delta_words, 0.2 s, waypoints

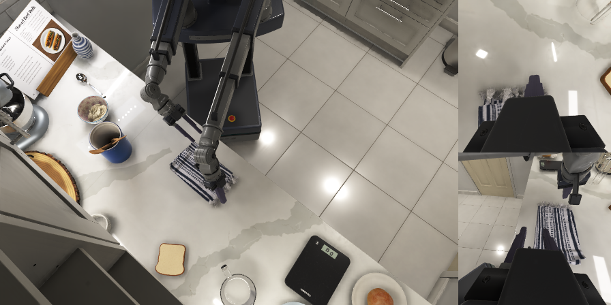R -138 1230 520, 67 55 -49, -61 5 -79, 34. L -28 1297 274, 26 84 -48, -60 -25 -76, 0. Camera 1343, 0 94 34, 100 0 0

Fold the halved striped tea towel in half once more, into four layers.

R right 0 tipaway 0 close 1 L left 15 down 12 near 5 tipaway 8 ccw 5 tipright 2
